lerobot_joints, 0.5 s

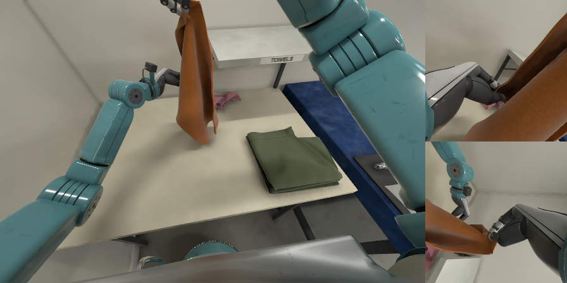R joints 101 9 -51 89 50 -91 -18, 573 -5 481, 66 -26 -71, 36 93 0, 0, tips 16 42 124, 21 55 126, 2 51 124. L joints 51 12 -29 86 41 -47 68, 654 4 261, 19 -91 -38, -98 -21 0, 0, tips 15 -36 126, 22 -52 126, 5 -50 126. Torso joints 311. Base. Head -8 52. Camera 141 -10 559, 61 -8 -79, -14 -99 0
{"right_j1.pos": 101.1, "right_j2.pos": 8.6, "right_j3.pos": -50.7, "right_j4.pos": 88.9, "right_j5.pos": 50.0, "right_j6.pos": -91.4, "right_j7.pos": -18.4, "right_grip.pos": 0, "right_thumb_x.pos": 16.0, "right_thumb_y.pos": 41.6, "right_thumb_z.pos": 123.5, "right_index_x.pos": 20.9, "right_index_y.pos": 54.7, "right_index_z.pos": 125.9, "right_middle_x.pos": 1.5, "right_middle_y.pos": 50.5, "right_middle_z.pos": 124.1, "left_j1.pos": 50.5, "left_j2.pos": 11.6, "left_j3.pos": -29.4, "left_j4.pos": 85.8, "left_j5.pos": 41.2, "left_j6.pos": -46.5, "left_j7.pos": 67.8, "left_grip.pos": 0, "left_thumb_x.pos": 15.5, "left_thumb_y.pos": -35.8, "left_thumb_z.pos": 125.7, "left_index_x.pos": 22.0, "left_index_y.pos": -51.9, "left_index_z.pos": 126.1, "left_middle_x.pos": 4.6, "left_middle_y.pos": -50.4, "left_middle_z.pos": 126.2, "t1.pos": 311.0, "forward.pos": 0.0, "left.pos": 0.0, "turn_left.pos": 0.0, "pan.pos": -7.9, "tilt.pos": 52.1}

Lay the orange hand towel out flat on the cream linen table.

{"right_j1.pos": 101.2, "right_j2.pos": 8.5, "right_j3.pos": -50.7, "right_j4.pos": 88.8, "right_j5.pos": 50.0, "right_j6.pos": -91.4, "right_j7.pos": -18.5, "right_grip.pos": 0, "right_thumb_x.pos": 20.6, "right_thumb_y.pos": 76.5, "right_thumb_z.pos": 104.0, "right_index_x.pos": 19.0, "right_index_y.pos": 26.9, "right_index_z.pos": 111.0, "right_middle_x.pos": 4.8, "right_middle_y.pos": 40.2, "right_middle_z.pos": 117.7, "left_j1.pos": 51.1, "left_j2.pos": 12.7, "left_j3.pos": -29.4, "left_j4.pos": 86.4, "left_j5.pos": 41.6, "left_j6.pos": -47.8, "left_j7.pos": 67.3, "left_grip.pos": 0, "left_thumb_x.pos": 17.1, "left_thumb_y.pos": -60.6, "left_thumb_z.pos": 116.8, "left_index_x.pos": 19.5, "left_index_y.pos": -35.9, "left_index_z.pos": 119.8, "left_middle_x.pos": 4.8, "left_middle_y.pos": -42.8, "left_middle_z.pos": 122.4, "t1.pos": 311.0, "forward.pos": 0.0, "left.pos": 0.0, "turn_left.pos": 0.0, "pan.pos": -7.9, "tilt.pos": 52.1}
